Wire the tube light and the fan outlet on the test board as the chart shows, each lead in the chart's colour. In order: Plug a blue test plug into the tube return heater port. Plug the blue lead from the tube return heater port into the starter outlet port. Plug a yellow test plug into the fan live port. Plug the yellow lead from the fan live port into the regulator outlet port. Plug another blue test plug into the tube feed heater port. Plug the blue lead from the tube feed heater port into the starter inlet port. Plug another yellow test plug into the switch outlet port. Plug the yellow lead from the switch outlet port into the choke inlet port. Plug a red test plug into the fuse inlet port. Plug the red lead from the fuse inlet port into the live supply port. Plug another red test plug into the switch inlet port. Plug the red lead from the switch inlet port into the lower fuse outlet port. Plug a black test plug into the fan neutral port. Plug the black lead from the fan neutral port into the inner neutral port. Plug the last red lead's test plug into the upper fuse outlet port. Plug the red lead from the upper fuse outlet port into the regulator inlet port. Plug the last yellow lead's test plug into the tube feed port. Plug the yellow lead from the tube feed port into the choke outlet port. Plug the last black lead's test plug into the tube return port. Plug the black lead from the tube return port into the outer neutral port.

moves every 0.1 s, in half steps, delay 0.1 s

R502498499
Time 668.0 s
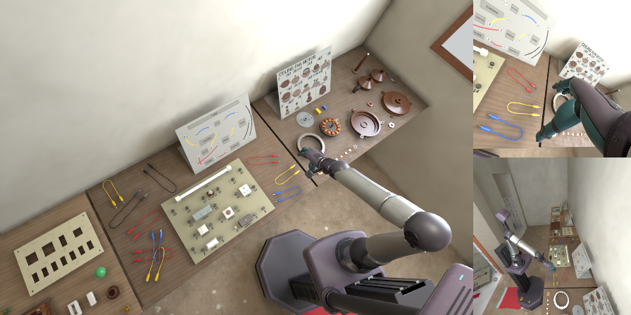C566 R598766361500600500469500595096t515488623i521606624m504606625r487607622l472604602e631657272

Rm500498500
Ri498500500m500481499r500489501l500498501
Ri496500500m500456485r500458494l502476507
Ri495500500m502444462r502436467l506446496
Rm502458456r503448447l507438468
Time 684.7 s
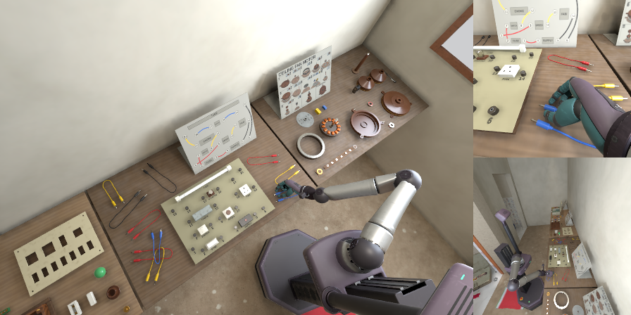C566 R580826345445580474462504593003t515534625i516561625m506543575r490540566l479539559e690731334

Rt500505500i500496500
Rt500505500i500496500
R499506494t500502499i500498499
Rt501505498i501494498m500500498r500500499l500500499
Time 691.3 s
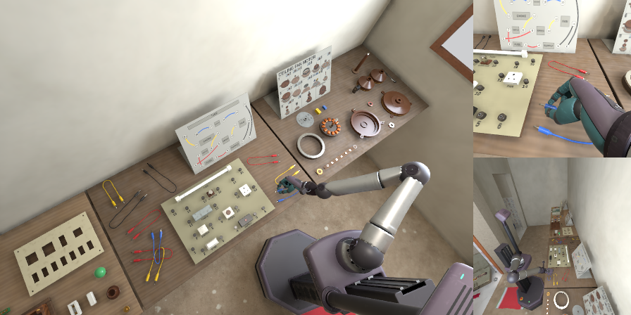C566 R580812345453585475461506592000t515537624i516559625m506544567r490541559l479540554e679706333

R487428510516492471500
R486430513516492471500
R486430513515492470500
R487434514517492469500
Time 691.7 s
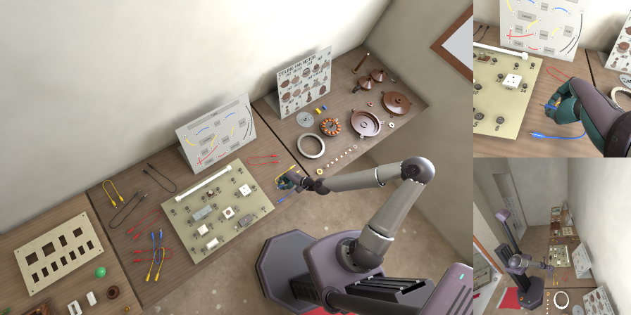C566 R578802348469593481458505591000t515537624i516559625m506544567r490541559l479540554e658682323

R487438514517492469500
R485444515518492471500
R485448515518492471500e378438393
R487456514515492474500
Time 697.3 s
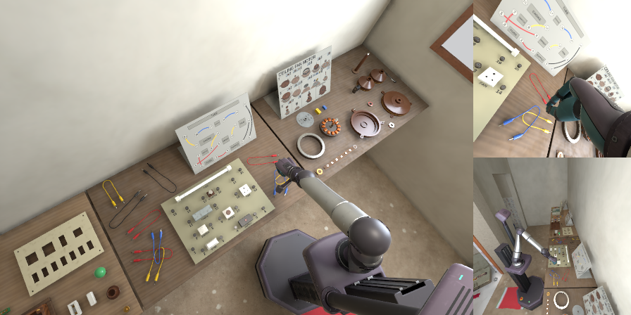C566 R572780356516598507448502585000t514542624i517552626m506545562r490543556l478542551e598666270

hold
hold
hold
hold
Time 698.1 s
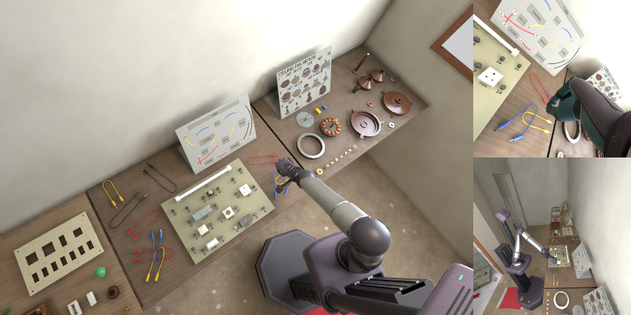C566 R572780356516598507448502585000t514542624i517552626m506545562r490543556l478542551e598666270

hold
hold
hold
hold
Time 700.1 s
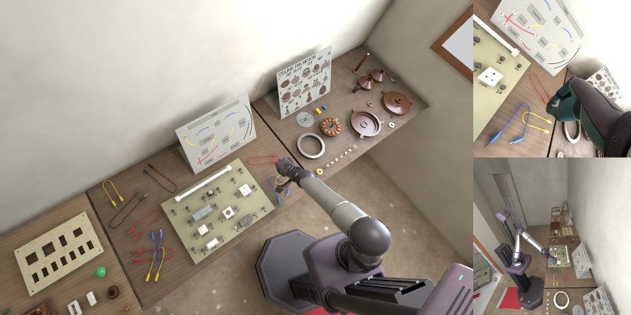C566 R572780356516598507448502585000t514542624i517552626m506545562r490543556l478542551e598666270

hold
hold
hold
hold
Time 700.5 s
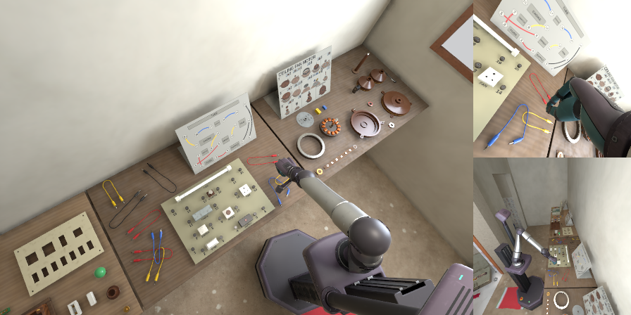C566 R572780356516598507448502585000t514542624i517552626m506545562r490543556l478542551e598666270

hold
hold
hold
hold
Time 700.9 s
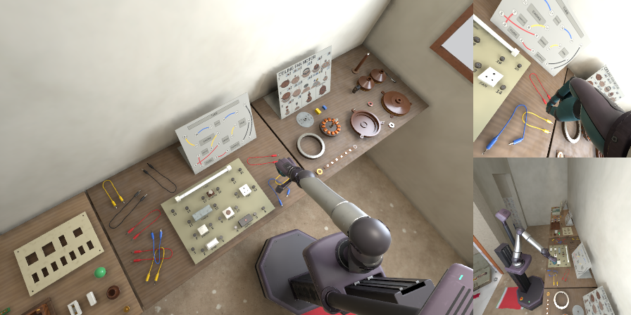C566 R572780356516598507448502585000t514542624i517552626m506545562r490543556l478542551e598666270

hold
hold
hold
hold
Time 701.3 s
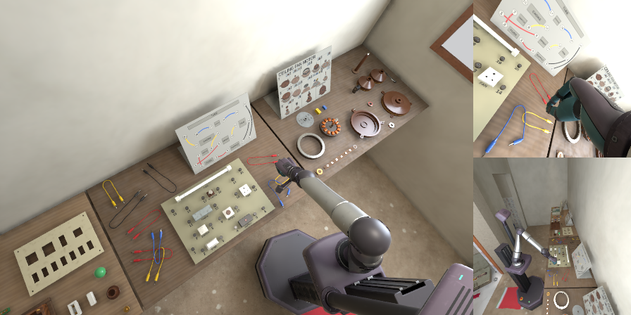C566 R572780356516598507448502585000t514542624i517552626m506545562r490543556l478542551e598666270

hold
hold
hold
hold
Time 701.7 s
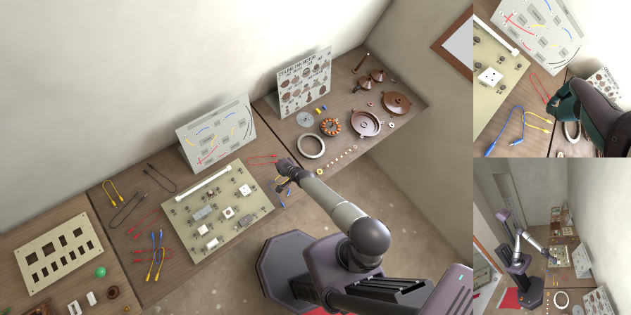C566 R572780356516598507448502585000t514542624i517552626m506545562r490543556l478542551e598666270

hold
hold
hold
hold
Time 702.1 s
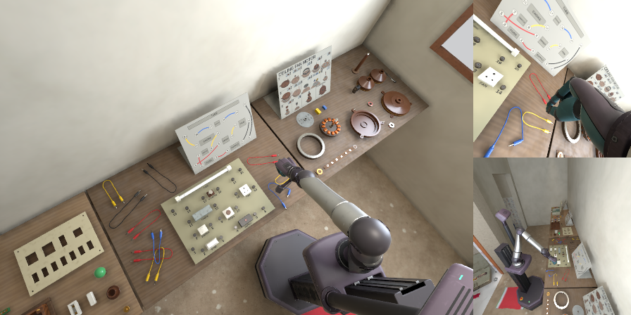C566 R572780356516598507448502585000t514542624i517552626m506545562r490543556l478542551e598666270

hold
hold
R509512496495496504500t501508497i501491497m500499501l500500501
R515518494492492508500t501500499i500500499m500499505r500499502l500500503
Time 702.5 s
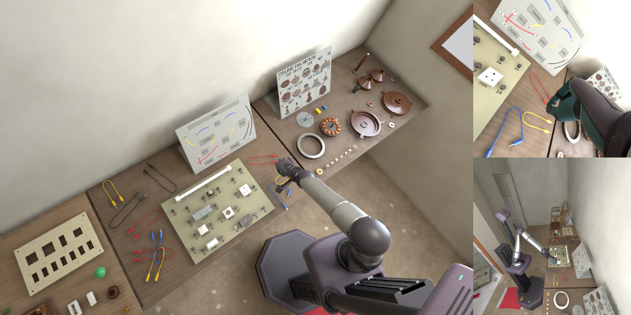C566 R572781356515599507447502585000t514542624i517552626m506545563r490543556l478542551e599666271

R519522494489490511500t501490500i499510500m500499508r500498507l500499505
R517518495492490512500t501488500i498515501m500501508r500498509l501498505
R515514494492490512500i499511500m500499507
R513516494493490509500i499505500r500500504l500499502
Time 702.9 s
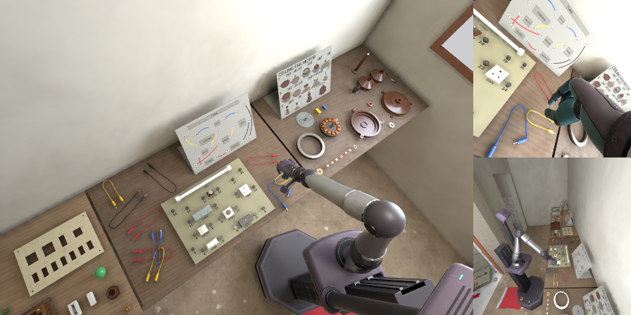C566 R575785355509600502443503582008t515532624i515564626m507545572r490540565l479540556e612663284

R513514494493490509500l500500502
R515516494491490510500l500500502
R519518494490490513500
R521520493490488513500
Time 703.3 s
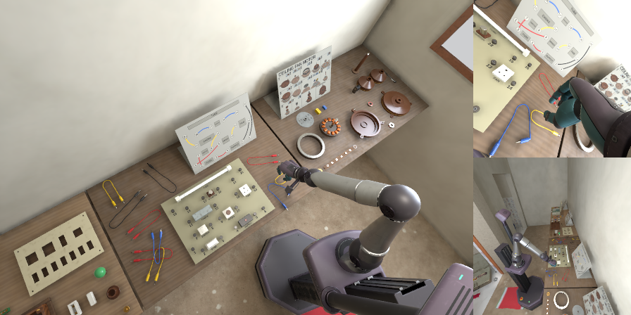C566 R577788354504600498438504578009t515530624i515564626m507543574r490540566l478540559e626663296

R522520495489488515500l500499501
R524526494487486516500
R527534493483482520500
R533542490479480522500
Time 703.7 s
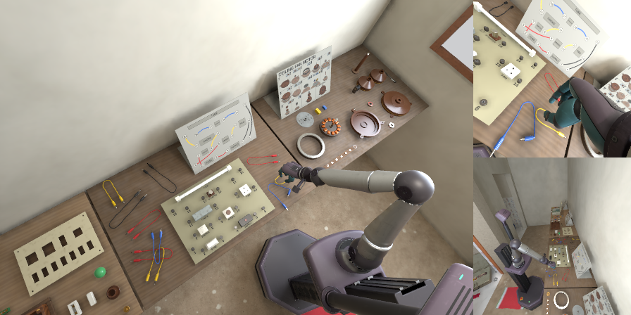C566 R580793353497600491431504572009t515530624i515564626m507543574r490540566l478539559e644669309

R535546491475478524500
R537548491475476524500
R536550487473476523500
R534552488472476521500e567578554
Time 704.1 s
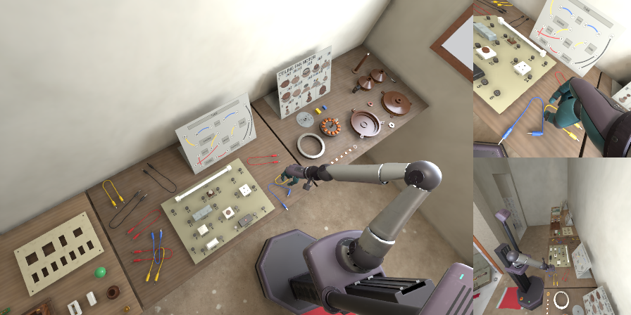C566 R585800351487597478423504563009t515530624i515564626m507543574r490540566l478539560e659678319

R535554490471476519500
R533556490471476519500
R532556488470476517500
R531552487471478514500e511568545
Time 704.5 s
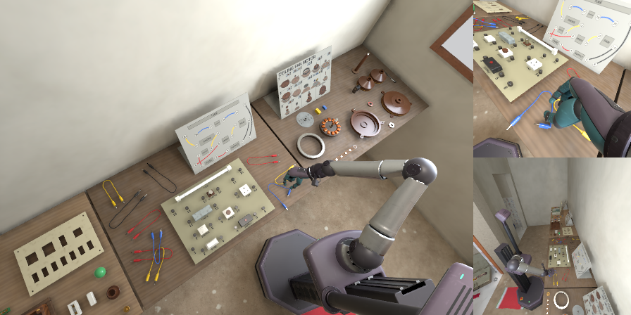C566 R590810348480589458413505550009t515530624i515564626m507543574r490540566l478539560e671694329

R529548487474480511500
R524540490480482509500
R518530492483486507500
R511518495
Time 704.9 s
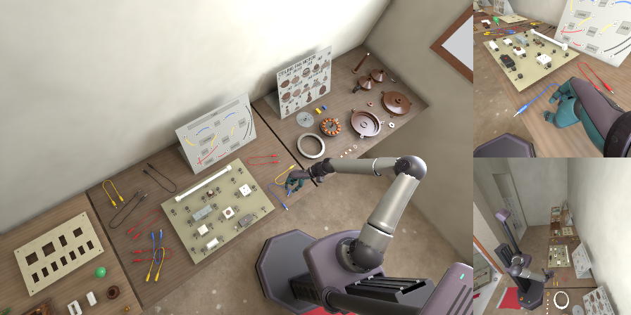C566 R595817346481581445408505540009t515530624i515564626m507543574r490540566l478539560e671703335

R506508498494496502500
hold
R501500497
R501500497
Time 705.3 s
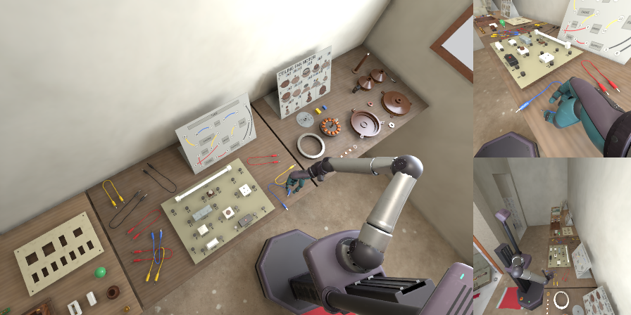C566 R595818346481579442408505538009t515530624i515564626m507543574r490540566l478539560e671705336

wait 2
R499504498
R499508498
R499516498
R499522498
R501528497
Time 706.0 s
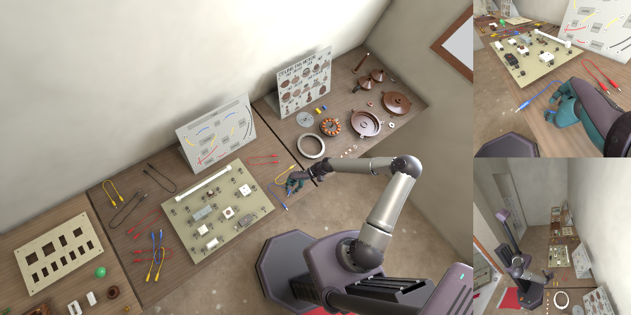C566 R595820346481579442408505538009t515530624i515564626m507543574r490540566l478539560e671707337

R502530499
R502528499
R502524499
R499518498
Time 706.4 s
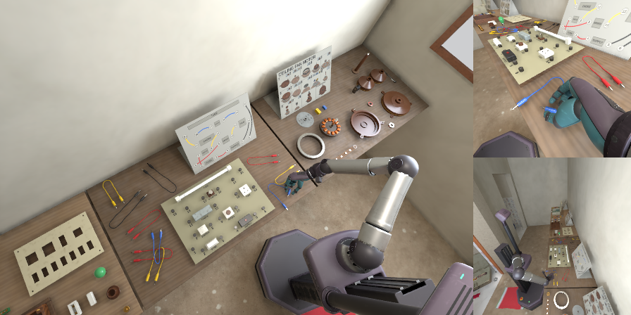C566 R595824346481579442408505538009t515530624i515564626m507543574r490540566l478539560e671712339

R499512498
hold
hold
hold
